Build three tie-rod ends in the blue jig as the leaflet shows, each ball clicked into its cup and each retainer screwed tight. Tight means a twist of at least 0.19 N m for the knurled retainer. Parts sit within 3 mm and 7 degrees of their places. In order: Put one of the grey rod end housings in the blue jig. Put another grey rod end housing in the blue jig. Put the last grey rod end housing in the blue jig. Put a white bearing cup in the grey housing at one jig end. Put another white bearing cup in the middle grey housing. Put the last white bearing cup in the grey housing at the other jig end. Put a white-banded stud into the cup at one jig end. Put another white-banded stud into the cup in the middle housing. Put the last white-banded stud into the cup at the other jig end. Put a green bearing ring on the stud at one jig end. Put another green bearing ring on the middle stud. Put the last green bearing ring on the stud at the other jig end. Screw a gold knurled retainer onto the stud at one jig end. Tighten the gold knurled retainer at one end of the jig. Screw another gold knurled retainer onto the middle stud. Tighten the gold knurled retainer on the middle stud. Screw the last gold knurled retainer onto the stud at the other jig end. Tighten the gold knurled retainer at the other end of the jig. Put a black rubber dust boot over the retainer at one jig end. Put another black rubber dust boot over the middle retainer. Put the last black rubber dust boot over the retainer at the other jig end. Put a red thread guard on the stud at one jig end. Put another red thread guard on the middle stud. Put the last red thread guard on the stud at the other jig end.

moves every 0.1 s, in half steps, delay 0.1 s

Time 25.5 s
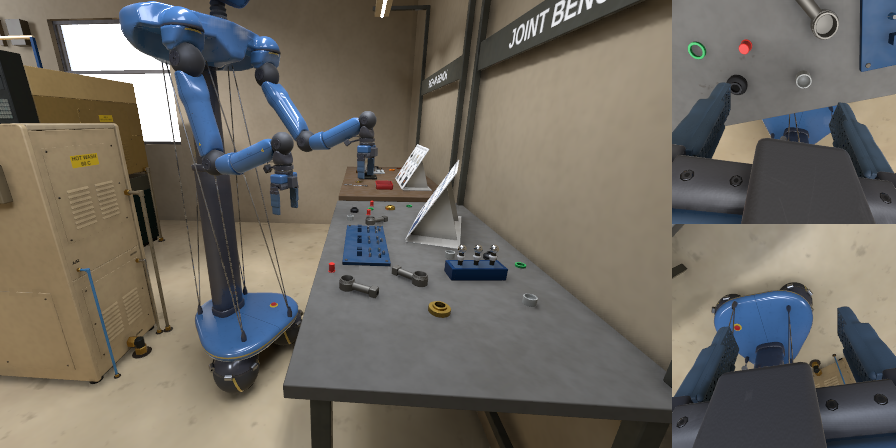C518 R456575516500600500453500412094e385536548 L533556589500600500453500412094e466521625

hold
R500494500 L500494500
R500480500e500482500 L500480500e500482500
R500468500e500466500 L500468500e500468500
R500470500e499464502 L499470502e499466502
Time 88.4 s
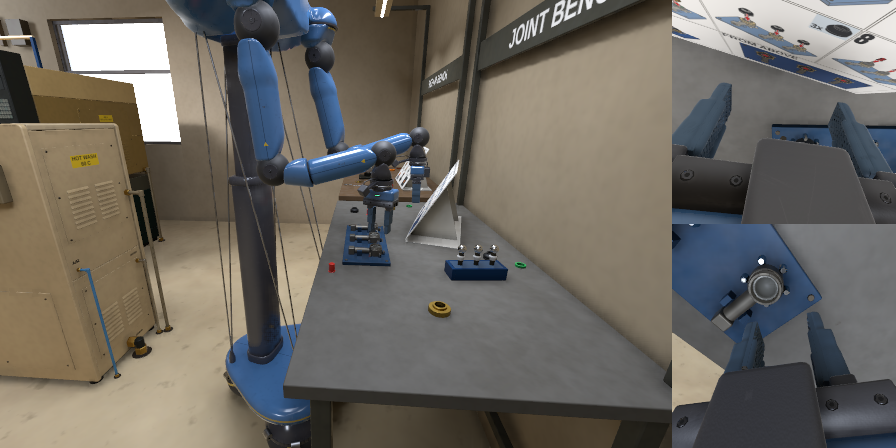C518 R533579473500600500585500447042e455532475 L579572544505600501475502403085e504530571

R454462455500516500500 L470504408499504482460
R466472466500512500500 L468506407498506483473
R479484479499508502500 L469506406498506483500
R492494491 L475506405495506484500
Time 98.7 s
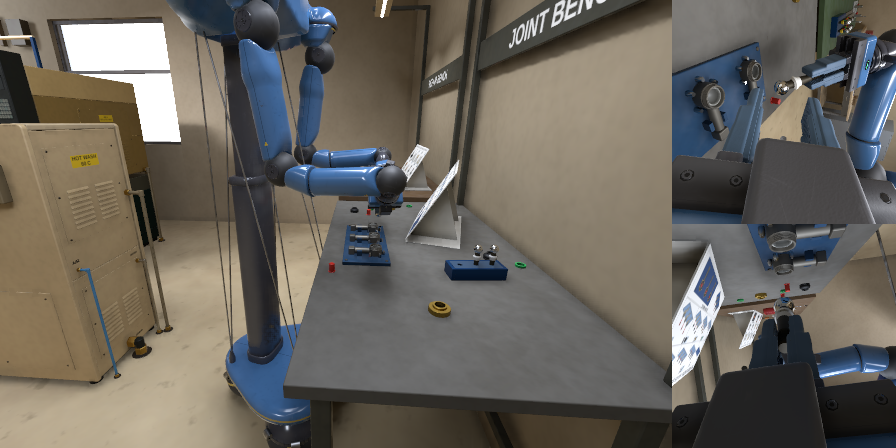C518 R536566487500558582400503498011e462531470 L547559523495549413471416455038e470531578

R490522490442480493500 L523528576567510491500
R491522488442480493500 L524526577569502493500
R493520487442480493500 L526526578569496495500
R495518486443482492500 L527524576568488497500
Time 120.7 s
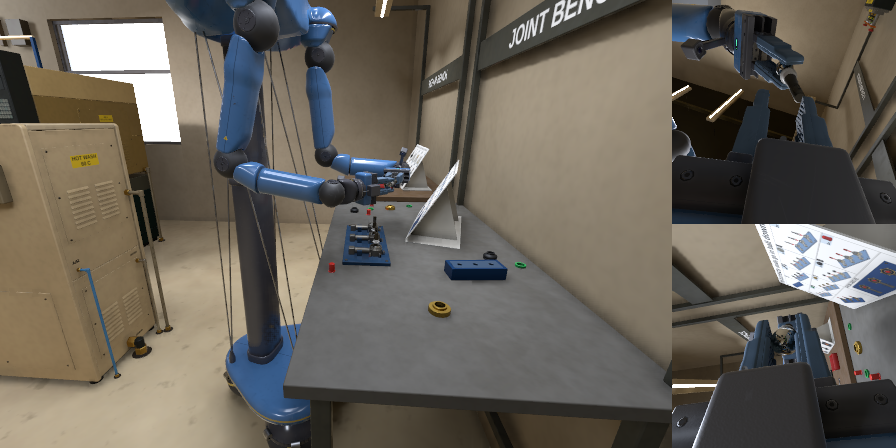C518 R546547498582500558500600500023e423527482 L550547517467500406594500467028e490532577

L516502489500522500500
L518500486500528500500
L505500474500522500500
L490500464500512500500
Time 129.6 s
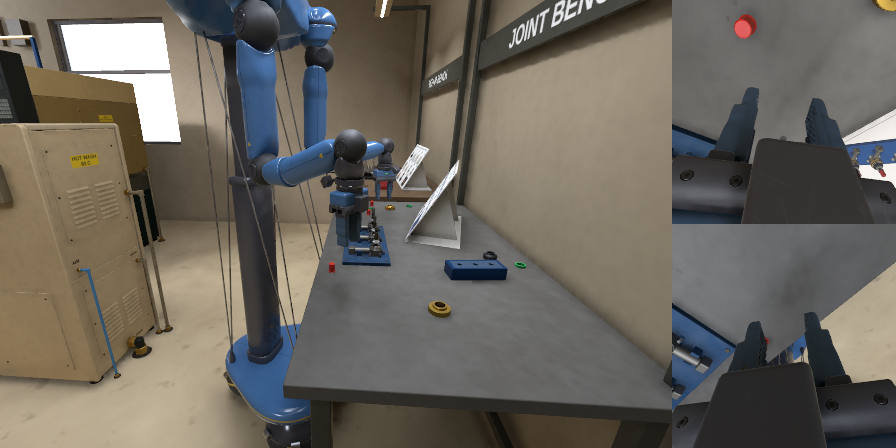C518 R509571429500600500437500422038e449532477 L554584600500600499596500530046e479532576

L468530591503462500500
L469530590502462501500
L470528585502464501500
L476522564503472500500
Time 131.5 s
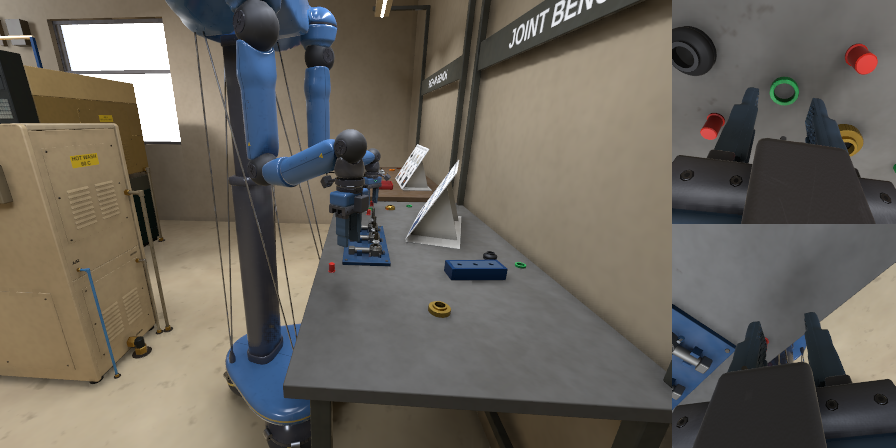C518 R509571429500600500437500422038e449532477 L544598627500600500576500565046e483532576

L500524500500500500460
L500514500500500500460
L502506501501500498460
hold
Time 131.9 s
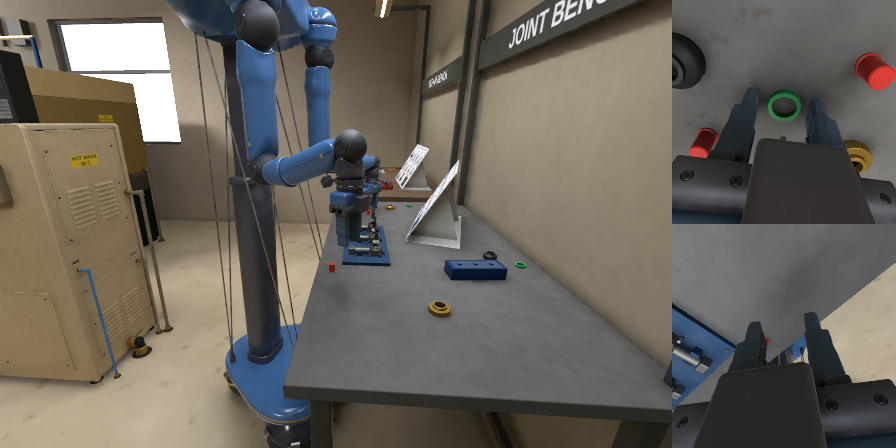C518 R509571429500600500437500422038e449532477 L544604627500600500576500565046e484532577

hold
L500498500500500500469
hold
hold
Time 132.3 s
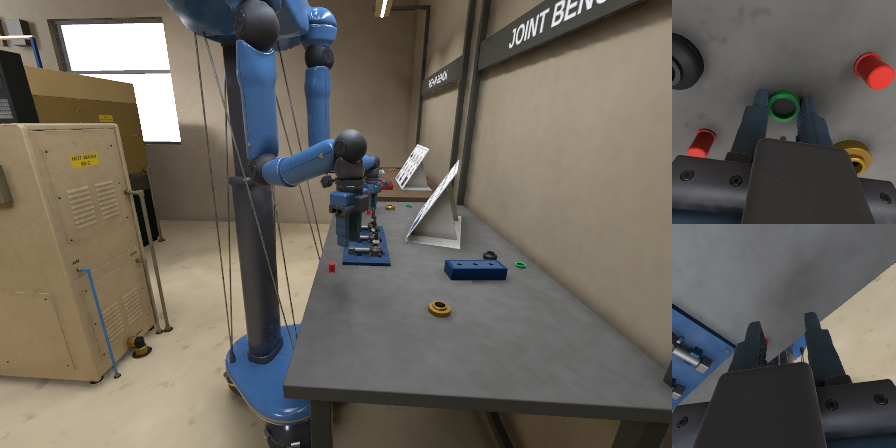C518 R509571429500600500437500422038e449532477 L545604628500600500576500565029e484532577

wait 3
L498484499500508500500
L499466494500516500500
L504454468500528500500
L512452439499540502500
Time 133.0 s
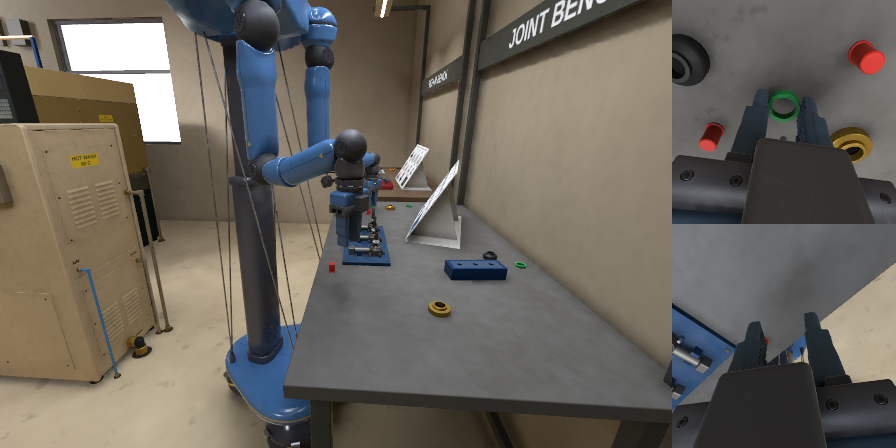C518 R509571429500600500437500422038e449532477 L545599626500600500581499558029e483532576

L515462415499546502500
L517476399498546499500
L519482396498544499500
L519484396499542502500
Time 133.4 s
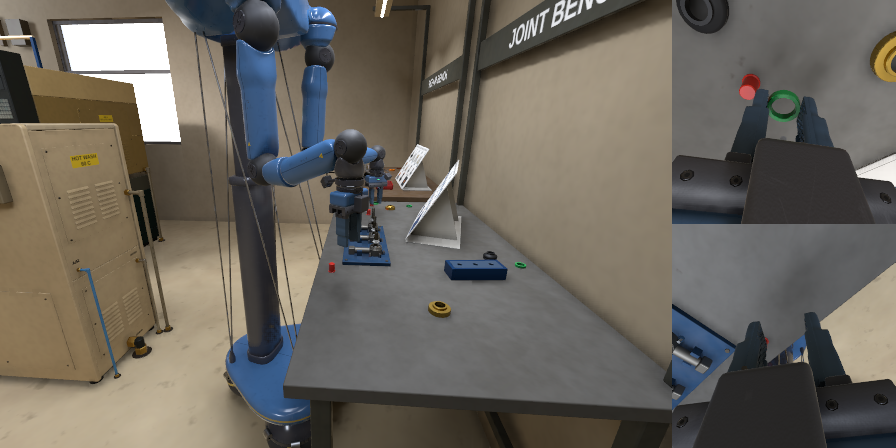C518 R509571428500600500437500422038e449532477 L548592607500600501596499528029e476532573

L521484395497544500500
L521484395497544500500
L521484395498542499500
L521484395498542499500
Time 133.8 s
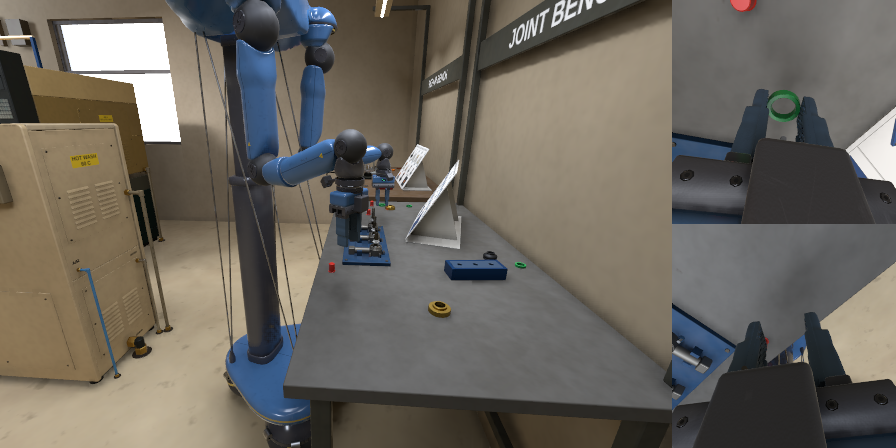C518 R509571429500600500437500422038e449532477 L553588584500600501600500495029e473531576

L519482393497544500500
L516482394497544500500
L511484395499544502500
L501484394499544502500
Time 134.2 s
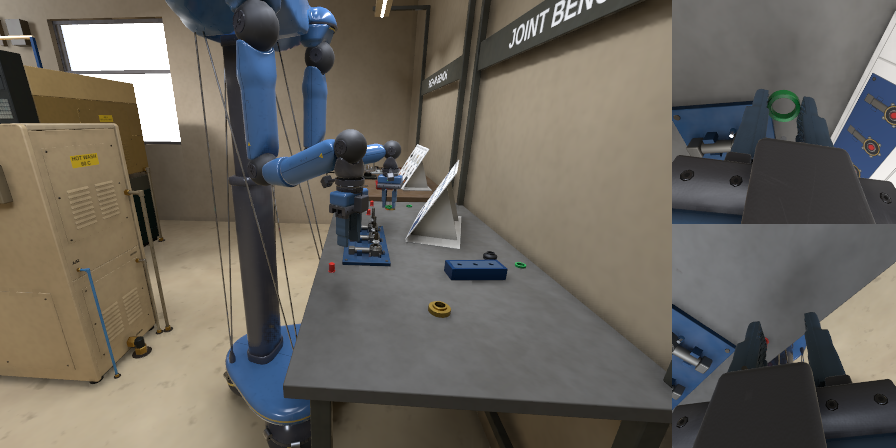C518 R509571429500600500437500422038e449532477 L557584561500600501593500462029e478532579

L488482395497546500500
L477482396498544499500
L471482397500544500500
L465484398499544502500
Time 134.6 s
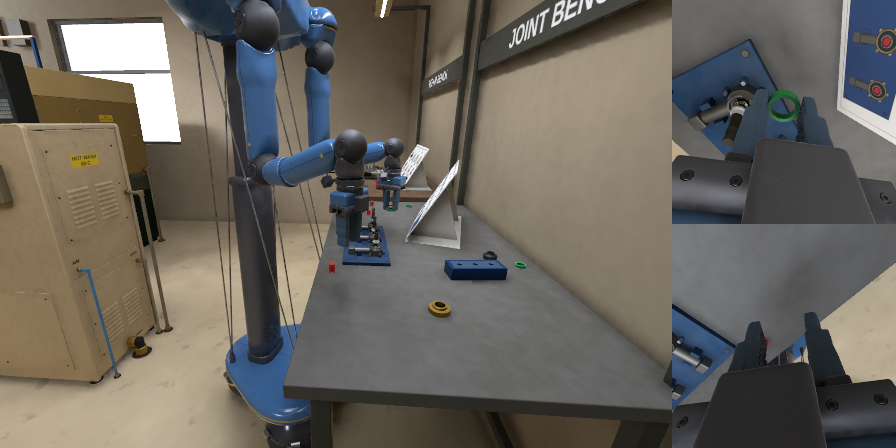C518 R509571429500600500437500422038e449532477 L553580538501600501575500434029e484532578

L464484399499544502500
L464484399499544502500
L464482399499542502500
L465482398497542500500
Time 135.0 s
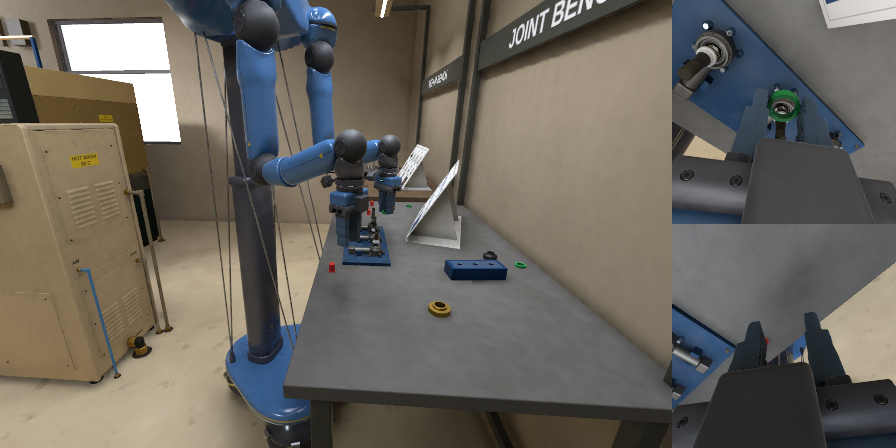C518 R509571429500600500437500422038e449532477 L546577516500600501548500413029e490532573

L464484399499544502500
L464484399499544502500
L464486399499540502500
L465492408500536500500
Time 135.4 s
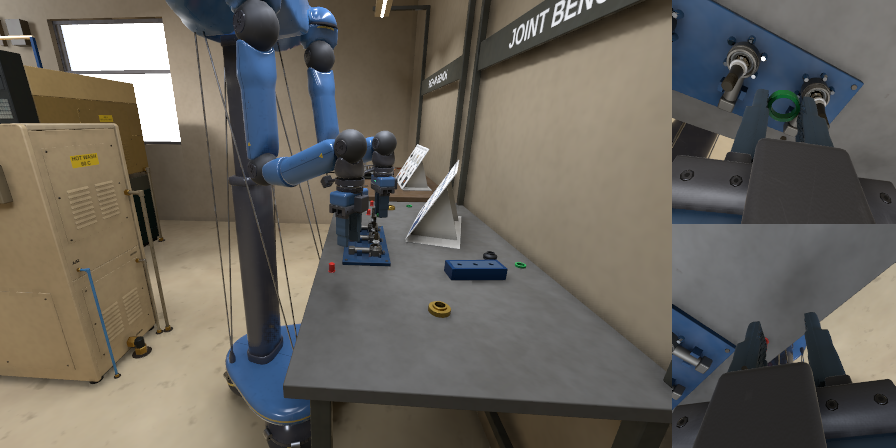C518 R509571429500600500437500422038e449532477 L538573494500600500518500402029e495530562

L477504434498534499500
L488512463497530500500
L495510486499516502500
hold
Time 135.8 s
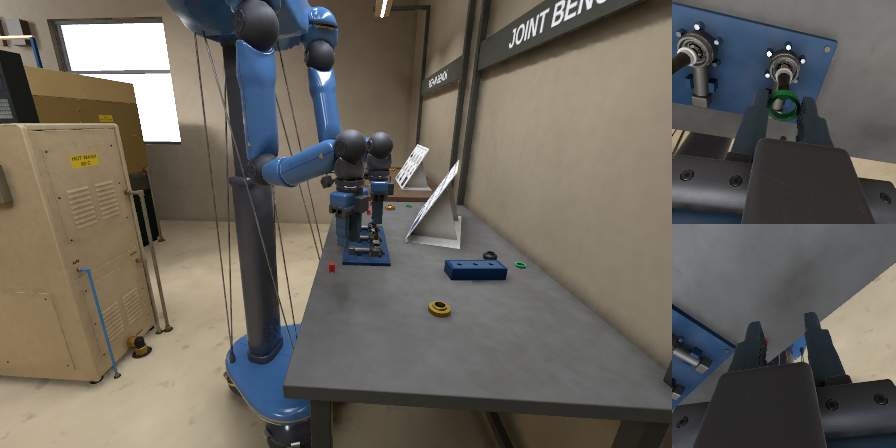C518 R509571428500600500437500422038e449532477 L533574481500600500494500400029e498527552

L499500502
hold
hold
hold
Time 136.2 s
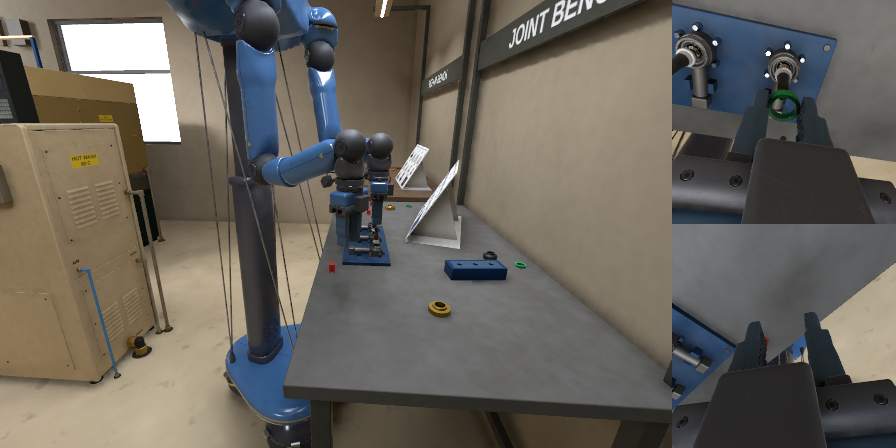C518 R509571429500600500437500422038e449532477 L533574481500600500494500400029e498527552

L502504501
L502512504
L500532503
L500550500
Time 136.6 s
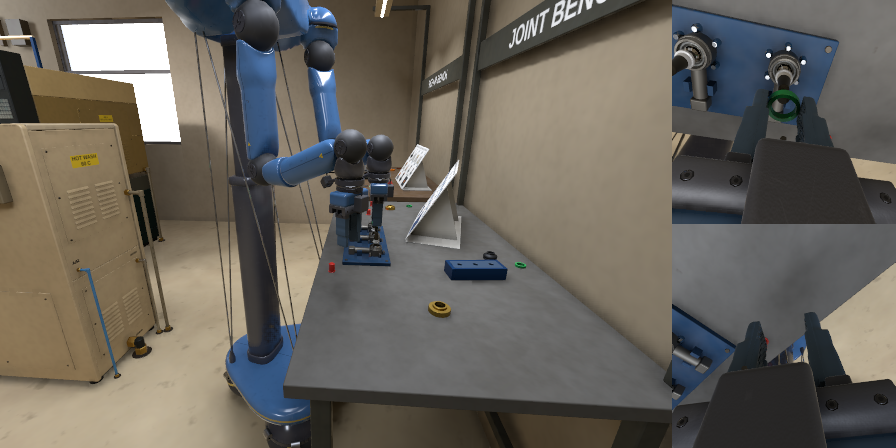C518 R509571428500600500437500422038e449532477 L533577482500600500494500400029e498527552

L500556500
L500552500
L500542500
L500530500
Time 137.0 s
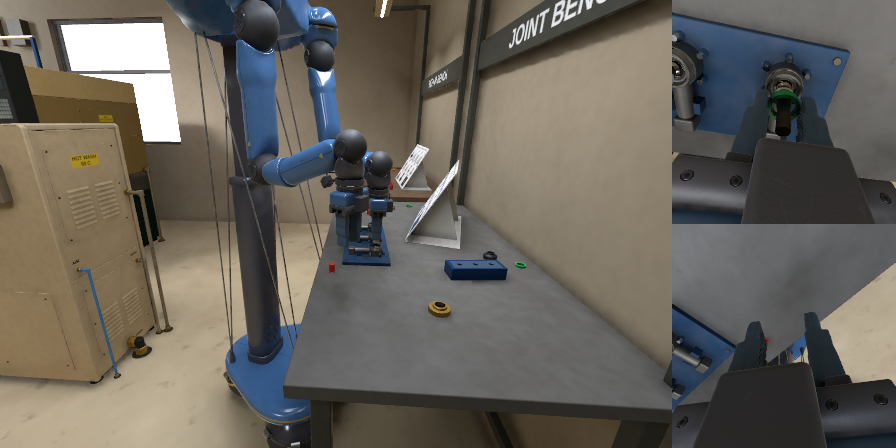C518 R509571428500600500437500422038e449532477 L533589482500600501494500400029e497528553

L500524500
L500520500
L500512500
hold
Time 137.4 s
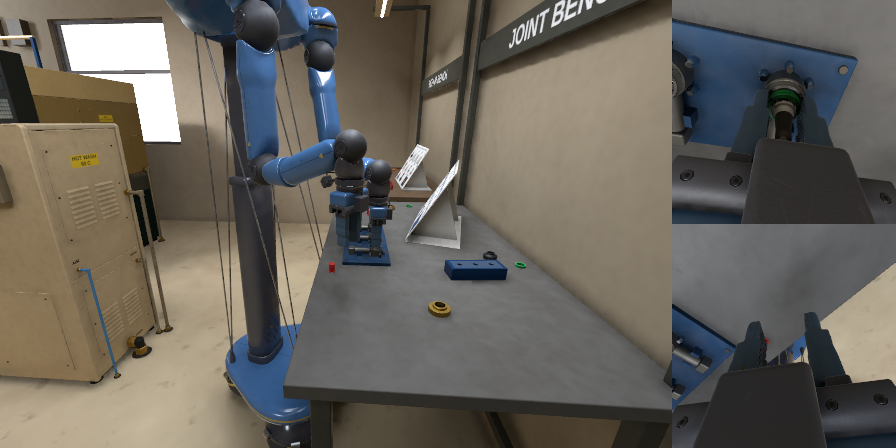C518 R509571429500600500437500422038e449532477 L533594482500600500494500400029e497528553

hold
L500500500500502500515
L499500502500502500513
hold
hold
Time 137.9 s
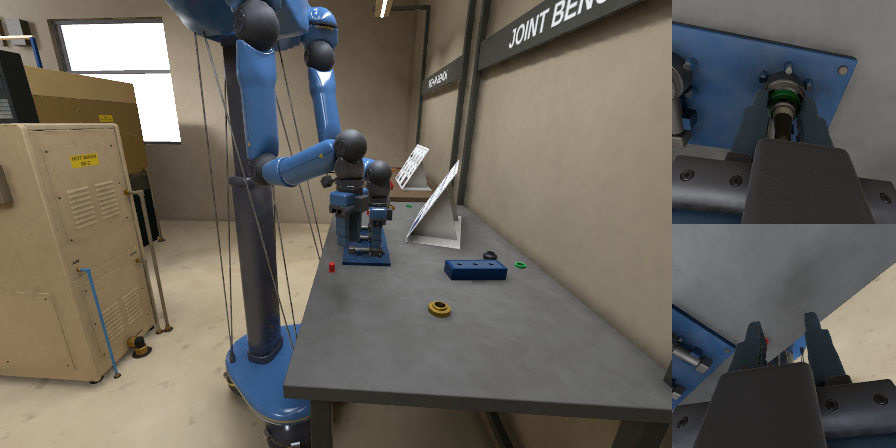C518 R509571428500600500437500422038e449532477 L533594482500600500493500400029e497528553

hold
hold
L500496500
L500484500
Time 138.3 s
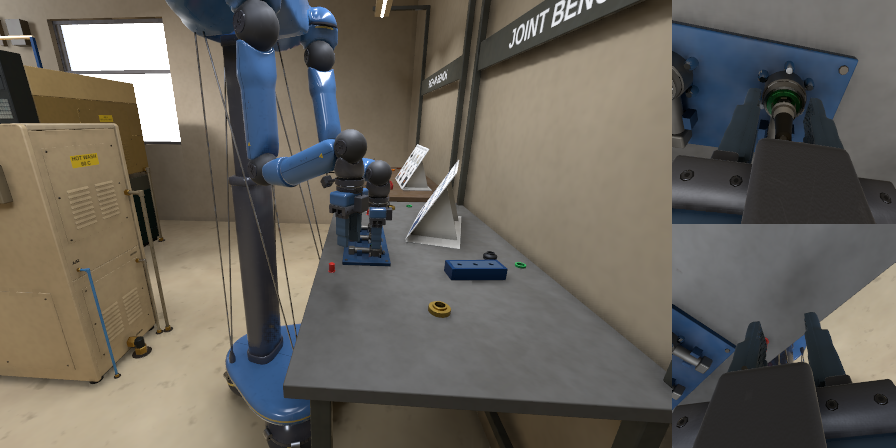C518 R509571429500600500437500422038e449532477 L533594482500600500493500400042e497528553

L500464500
L500436500
L502414504500498500500
L509412522500494500500
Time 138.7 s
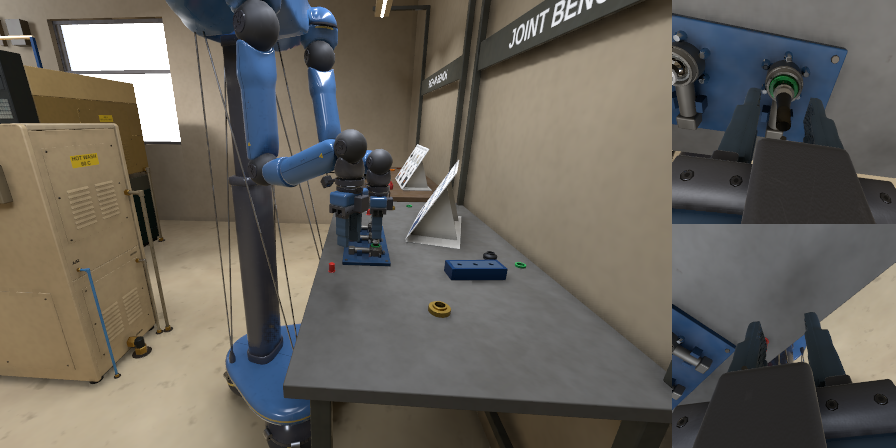C518 R509571428500600500437500422038e449532477 L534583482500600500493500400042e497528553

L517424546500488500504
L528456572502480501500
L534488590502472501500
L538508598502470501500
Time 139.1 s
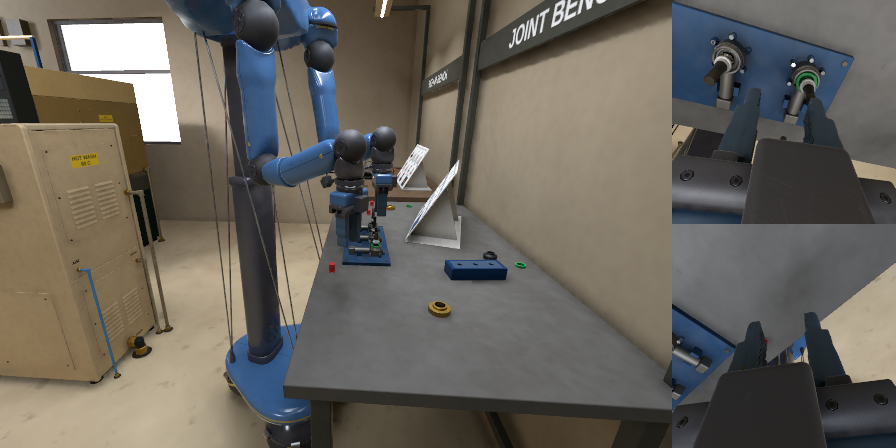C518 R509571428500600500437500422038e449532477 L538570493500600499505499400042e497529558

L539514601501470498500
L540516599501470498500
L538518598500472500500
L538518598500472500500
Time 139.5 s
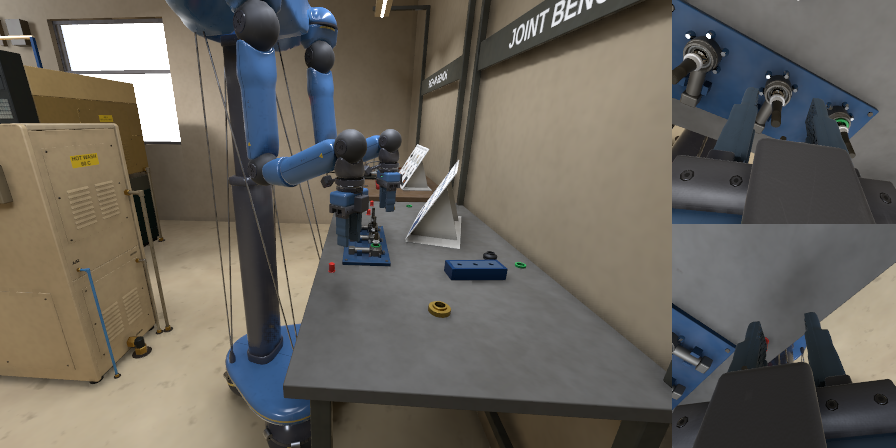C518 R509571429500600500437500422038e449532477 L547573515500600499528499404046e492531570

L538516598503470500500
L540516599503470500500
L540516599501472498500
L539516601501472498500
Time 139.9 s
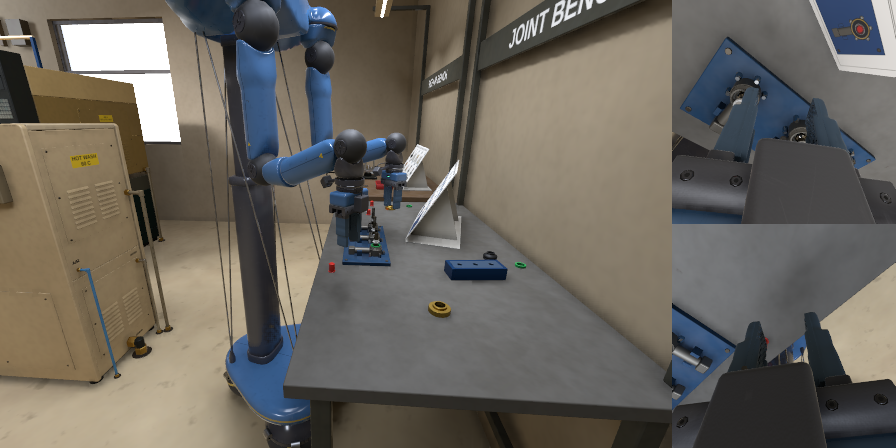C518 R509571429500600500437500422038e449532477 L555576537500600499548500412046e488532576

L539516601501472498500
L540516599503470500500
L538516598503470500500
L540516599501472498500
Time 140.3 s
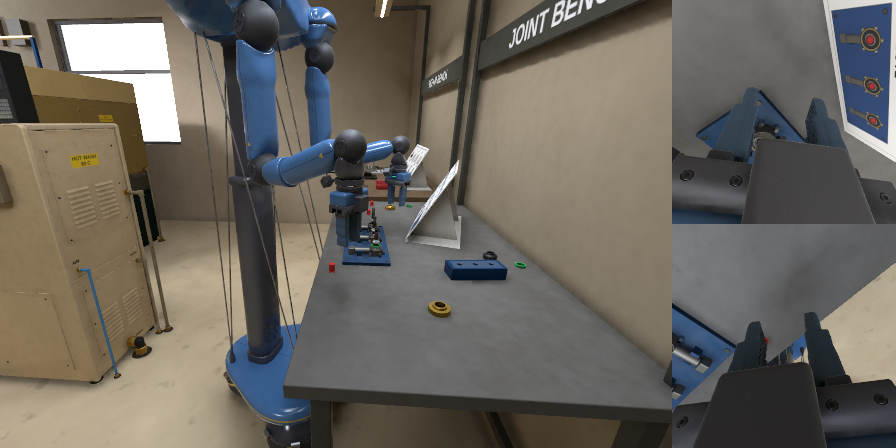C518 R509571429500600500437500422038e449532477 L564580559500600499566500425046e486532577

L540518599501472498500
L540516599503470500500
L540516599503470500500
L540516599500472500500
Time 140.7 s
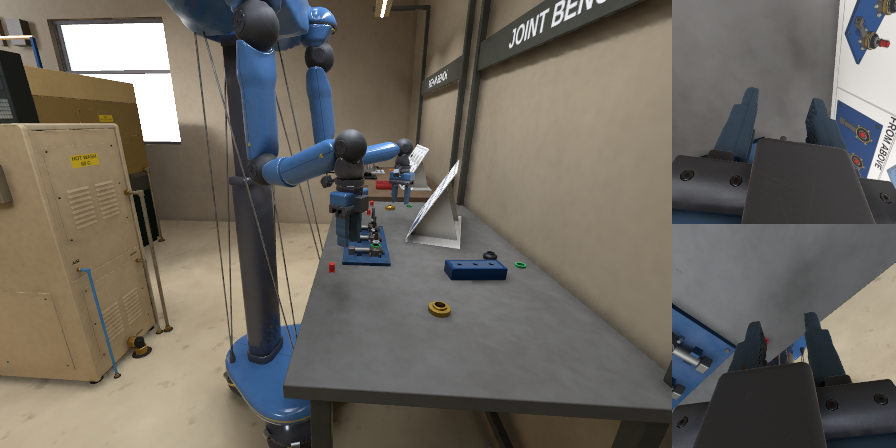C518 R509571429500600500437500422038e449532477 L572583580500600500581500442046e491532578

L540516599500472500500
L540514602503470500500
L539514601503470500500
L540516599503472500500
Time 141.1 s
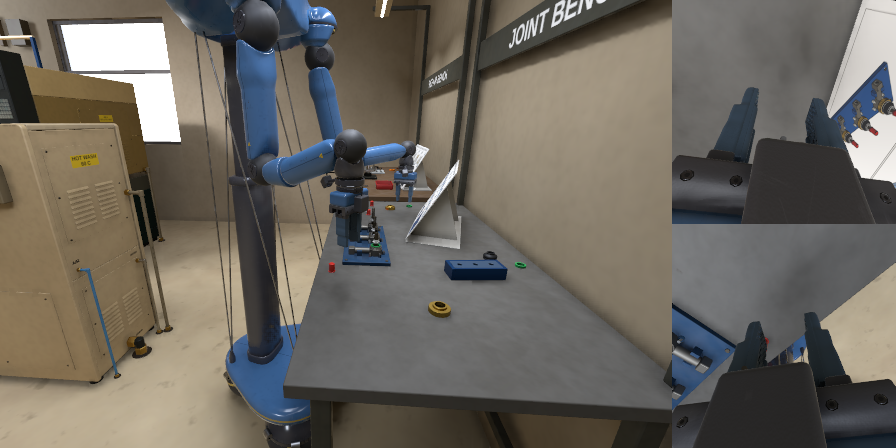C518 R509571429500600500437500422038e449532477 L580587602500600499592500461046e502530582

L540516599501472498500
L540514599501470498500
L540514599502470501500
L538514598502472501500
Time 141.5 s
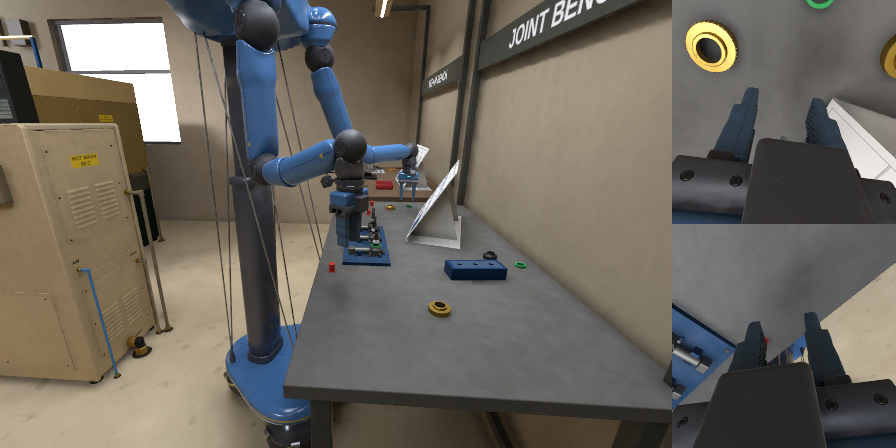C518 R509571429500600500437500422038e449532477 L589591624500600499598500482046e514526590

L536512591501474498500
L527508569501480498500
L517504543501488498500
L507502520
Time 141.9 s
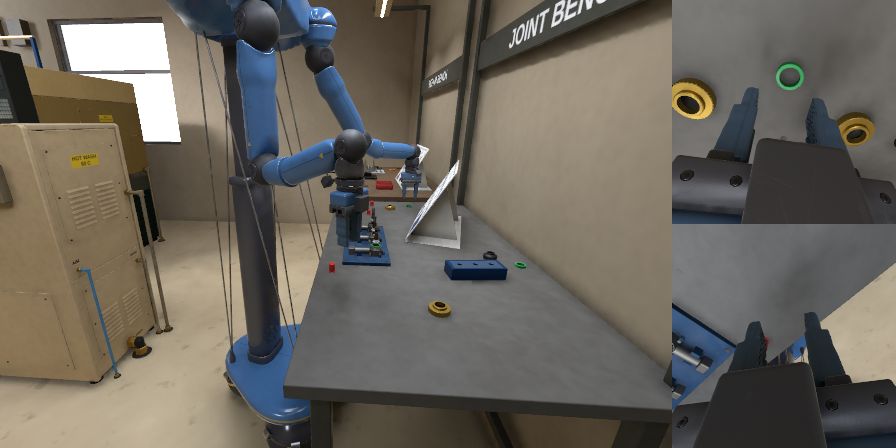C518 R509571429500600500437500422038e449532477 L596593641500600499600500499046e527518601

hold
hold
hold
hold
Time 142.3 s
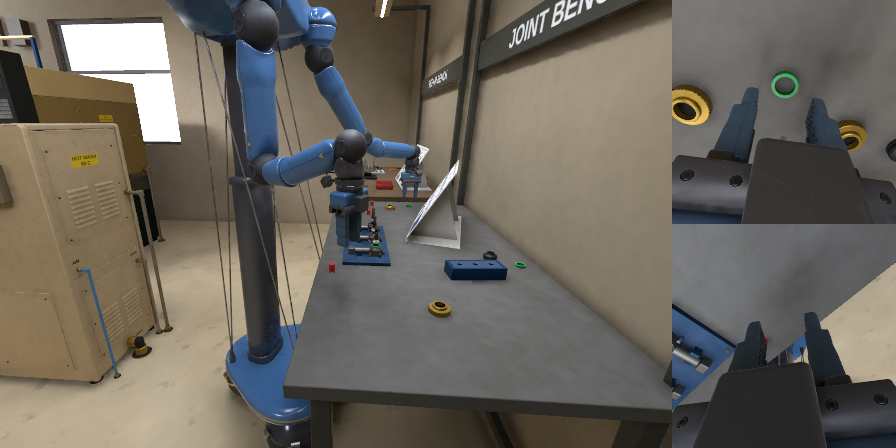C518 R509571428500600500437500422038e449532477 L596593642500600500600500500046e529517603

hold
L500510500
L500522500
L502532501
L502540501
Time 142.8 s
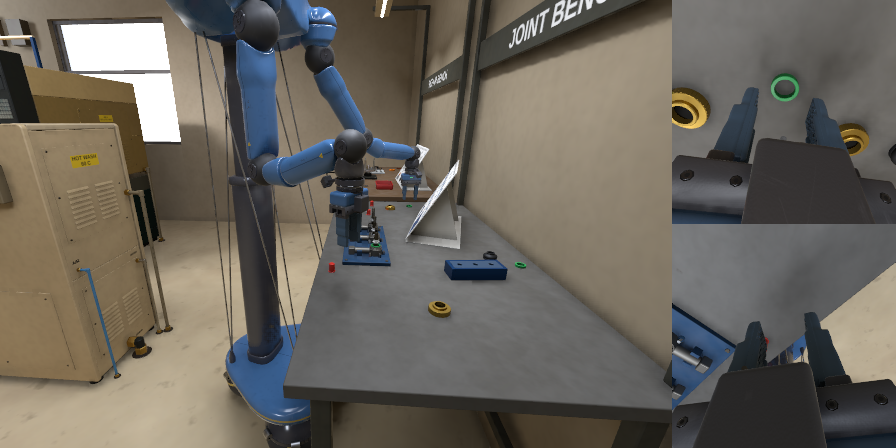C518 R509571429500600500437500422038e449532477 L596596642500600500600500500046e529516604

L500536500
L502524501500498500460
L500512500500498500460
L500502500500500500460
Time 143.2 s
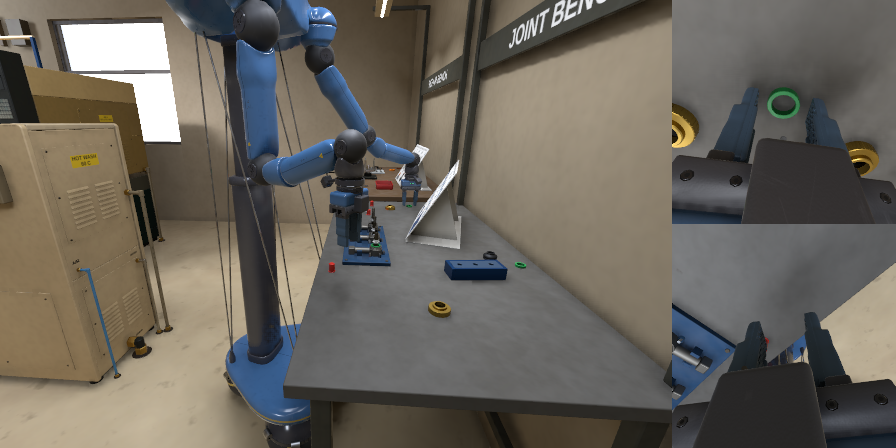C518 R509571429500600500437500422038e449532477 L596603642500600500600500501046e533513606

hold
L500500500500500500460
hold
hold
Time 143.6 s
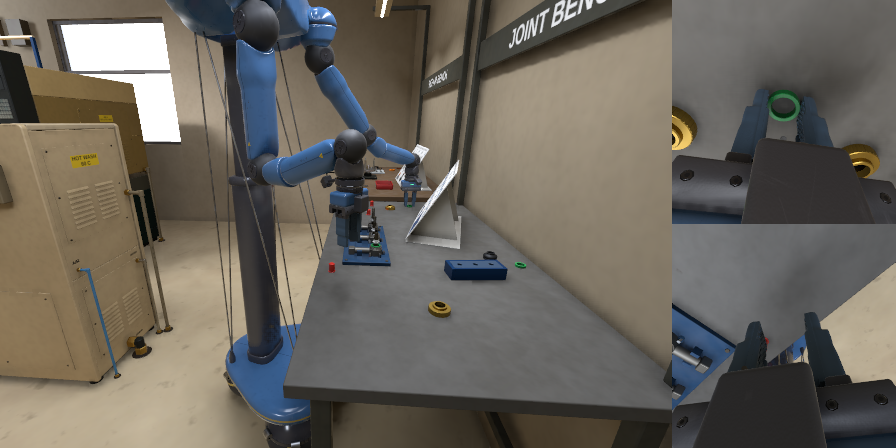C518 R509571429500600500437500422038e449532477 L596604643500600500600500501029e534513606

hold
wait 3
L498484499500504500500
L496470495500510500500
L483466467500518500500
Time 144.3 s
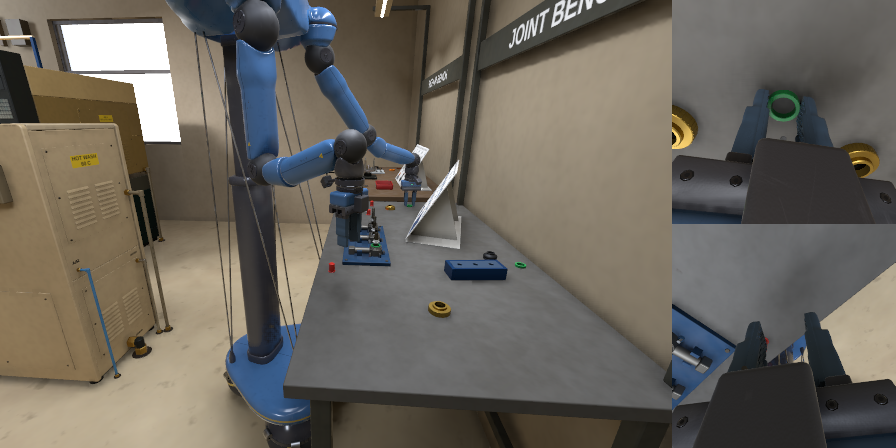C518 R509571429500600500437500422038e449532477 L596603642500600500600500500029e533513605

L469468433500524500500
L459474415500528500500
L457478409500528500500
L456482406500528500500
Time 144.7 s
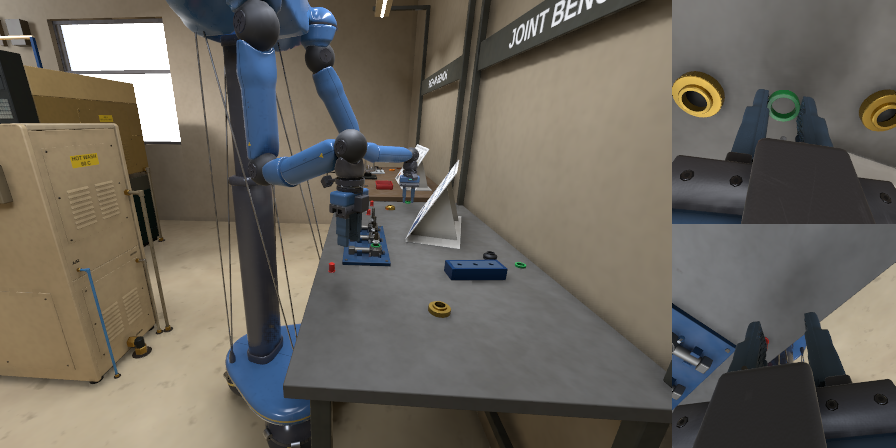C518 R509571429500600500437500422038e449532477 L591596630500600500599500483029e520523595

L456482406499528502500
L456482406499528502500
L456482406499528502500
L456482406499528502500
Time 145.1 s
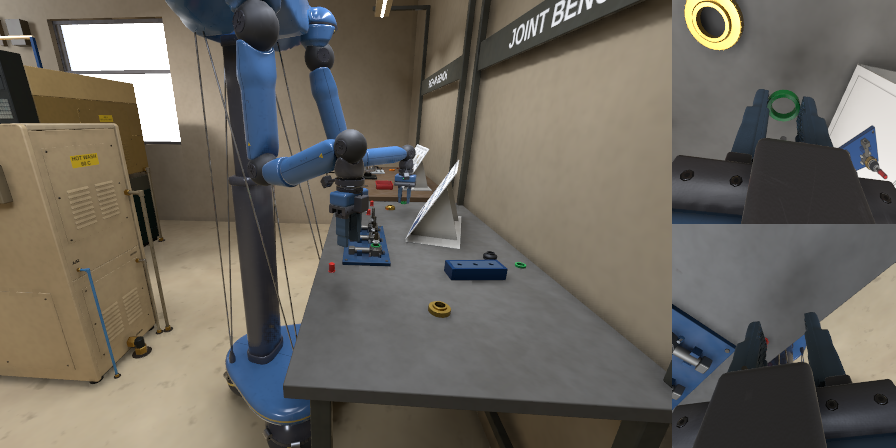C518 R509571429500600500437500422038e449532477 L581591610500600501593500462029e505529584

L456482406500528500500
L456482406498528499500
L456480406497528500500
L455480407499528502500
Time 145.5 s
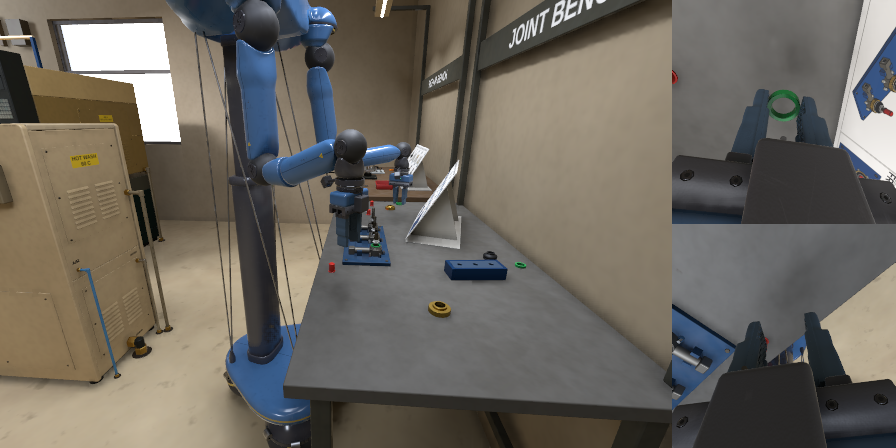C518 R509571428500600500437500422038e449532477 L572587589501600501583500444029e492532579

L456482406499528502500
L458482407499528502500
L458482407499528502500
L456482406497528500500
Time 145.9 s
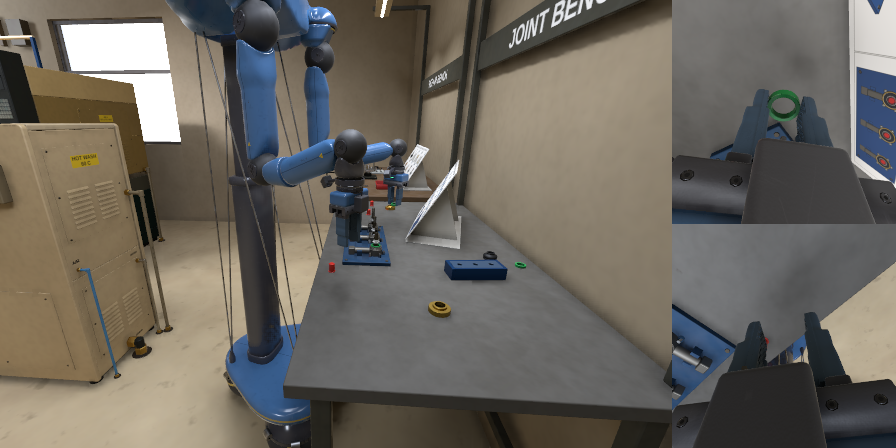C518 R509571429500600500437500422038e449532477 L562583569500600501569500427029e483532578

L456482406497528500500
L456480406499528502500
L456480406499528502500
L456482406499528502500
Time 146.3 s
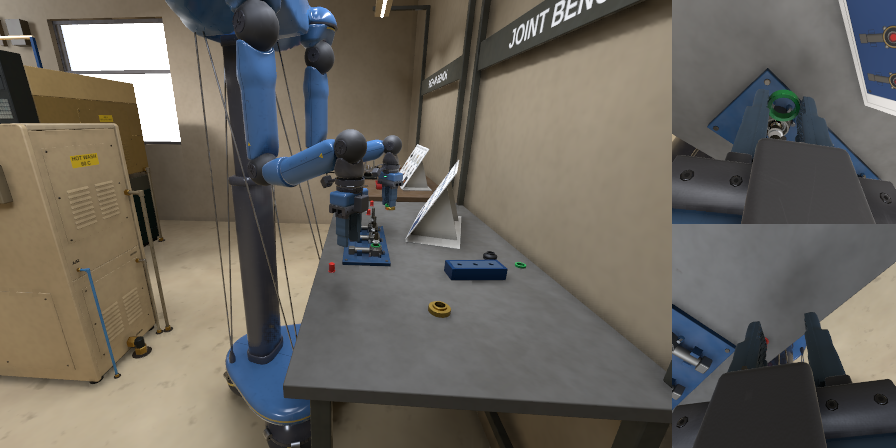C518 R509571429500600500437500422038e449532477 L553578548500600501551500414029e480532580

L456482406499528502500
L458480404499528502500
L459482405497526500500
L458488410499526502500
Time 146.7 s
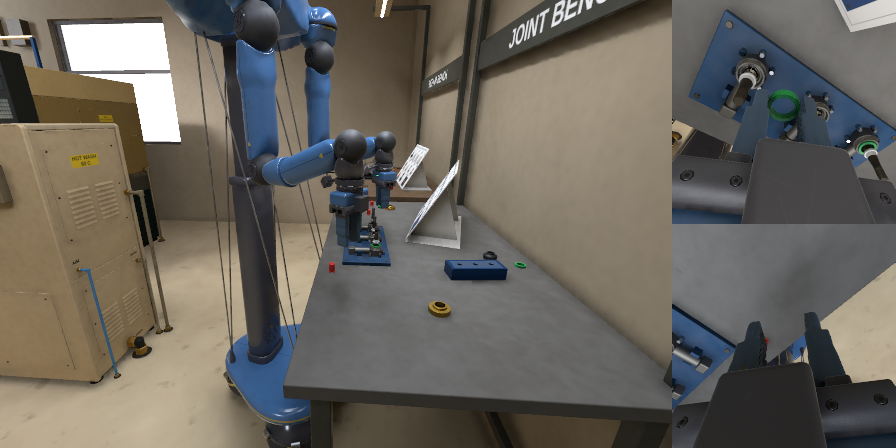C518 R509571429500600500437500422038e449532477 L543574527500600501532501405029e484532578

L464496419499526502500
L476506446497520500500
L490512474500514500500
L498508493500508500500
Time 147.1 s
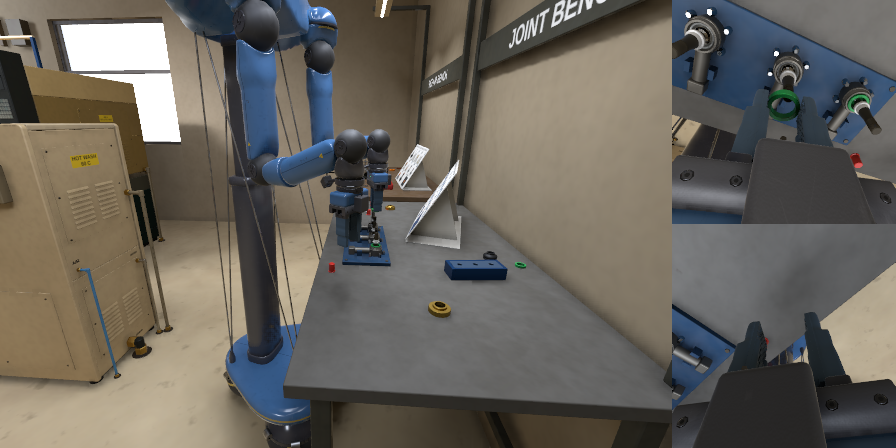C518 R509571428500600500437500422038e449532477 L536573511500600500514500401029e488532573

hold
L500500500
hold
hold
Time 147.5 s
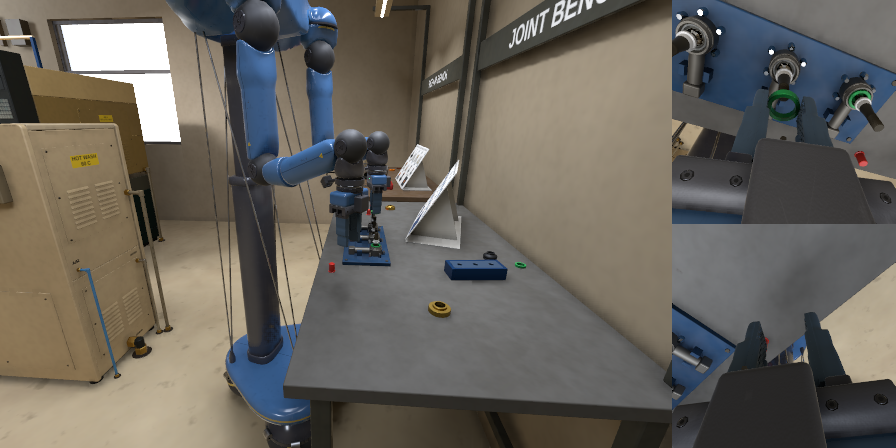C518 R509571429500600500437500422038e449532477 L536574510500600500511500401029e488532573

L500500500
L500508500
L500520500
L502536501
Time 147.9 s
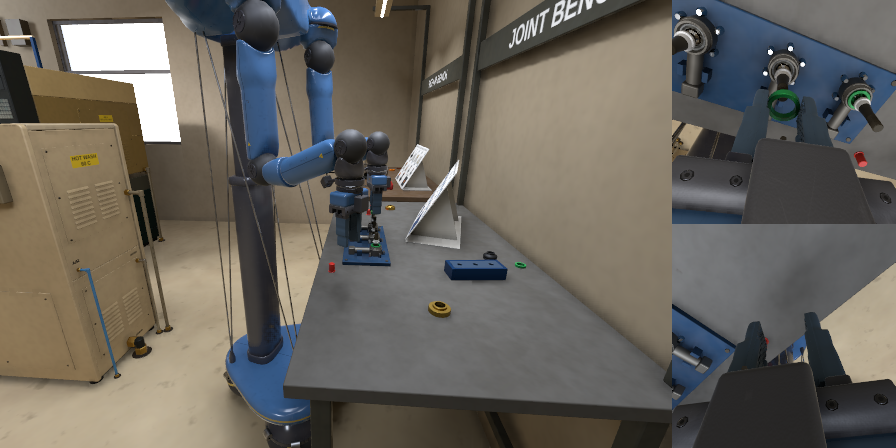C518 R509571428500600500437500422038e449532477 L536575510500600500511500401029e488532573

L500552503
L499556502
L500546500
L500534500
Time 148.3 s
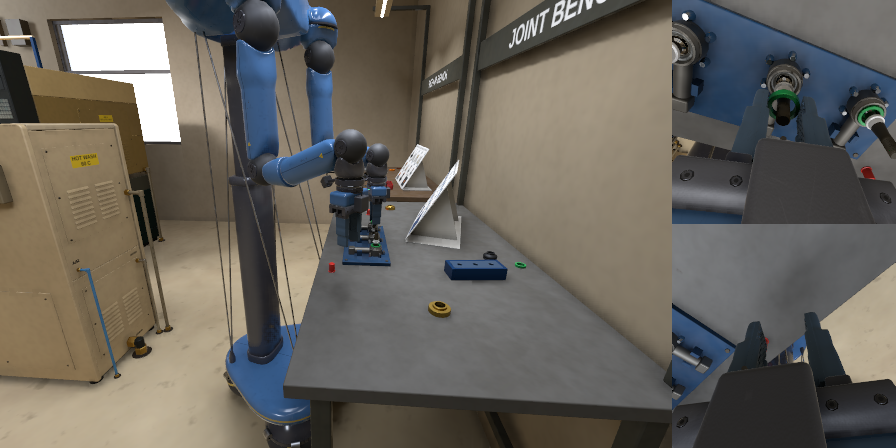C518 R509571429500600500437500422038e449532477 L536585510500600500511500401029e488532574

L500528500
L499524502
L500520500
L500514500
